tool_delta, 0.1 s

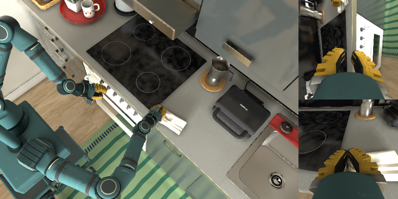R 109 1278 584, 54 40 74, 83 -10 -55, 0. L -201 1199 636, 74 64 20, -57 75 -33, 18. Camera 2226, 3 89 45, 100 -3 0

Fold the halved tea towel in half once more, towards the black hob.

R506501494498501500499 L500500500500500500498
